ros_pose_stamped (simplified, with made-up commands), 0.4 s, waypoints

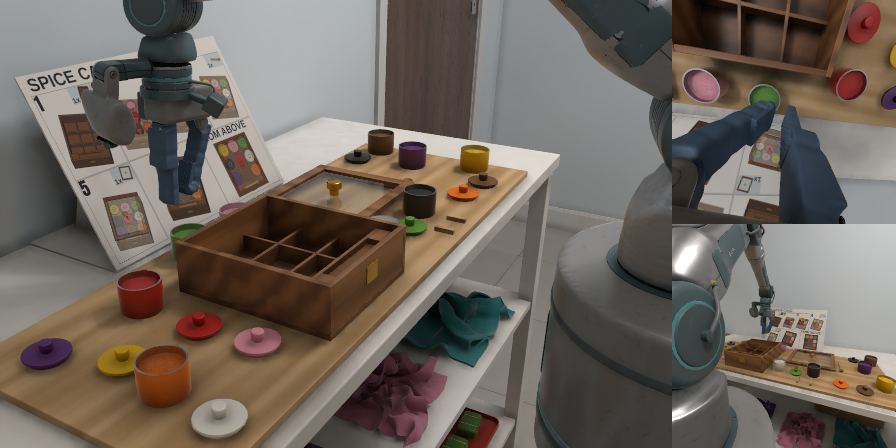R 602 322 921, -1 7 -100, -10 99 7, 13. Base. Camera -175 806 1270, 63 -66 -41, -72 -69 0
pose: {position: {x: 0.6020, y: 0.3215, z: 0.9213}, orientation: {x: 0.049, y: -0.998, z: -0.036, w: 0.002}}
gripper: {position: 0.0128}
base: {forward: 0.0000, left: 0.0000, turn_left: 0.000}

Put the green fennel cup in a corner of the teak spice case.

pose: {position: {x: 0.6024, y: 0.3220, z: 0.8961}, orientation: {x: 0.049, y: -0.998, z: -0.035, w: 0.003}}
base: {forward: 0.0001, left: -0.0001, turn_left: 0.000}
